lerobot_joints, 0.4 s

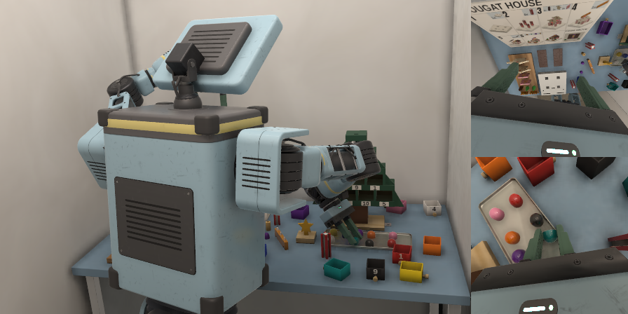R joints 86 15 -115 70 -106 99 -19, 467 -242 27, -12 -66 -75, -98 18 0, 27. L joints 120 44 -88 82 -76 110 -139, 480 296 414, 0 0 -100, 0 -100 0, 110. Torso joints 519. Base. Camera -937 -794 765, 78 55 -28, 55 -83 -8
{"right_j1.pos": 86.1, "right_j2.pos": 15.1, "right_j3.pos": -115.4, "right_j4.pos": 69.9, "right_j5.pos": -105.6, "right_j6.pos": 99.2, "right_j7.pos": -19.4, "right_grip.pos": 24, "left_j1.pos": 119.5, "left_j2.pos": 43.8, "left_j3.pos": -88.1, "left_j4.pos": 81.5, "left_j5.pos": -75.7, "left_j6.pos": 109.5, "left_j7.pos": -139.4, "left_grip.pos": 100, "t1.pos": 519.4, "forward.pos": 0.0, "left.pos": 0.0, "turn_left.pos": 0.0}

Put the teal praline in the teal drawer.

{"right_j1.pos": 87.5, "right_j2.pos": 16.5, "right_j3.pos": -114.7, "right_j4.pos": 72.3, "right_j5.pos": -104.9, "right_j6.pos": 99.7, "right_j7.pos": -19.3, "right_grip.pos": 22, "left_j1.pos": 119.6, "left_j2.pos": 43.8, "left_j3.pos": -88.1, "left_j4.pos": 81.6, "left_j5.pos": -75.7, "left_j6.pos": 109.6, "left_j7.pos": -139.4, "left_grip.pos": 100, "t1.pos": 519.4, "forward.pos": 0.2, "left.pos": 0.0, "turn_left.pos": 0.0}
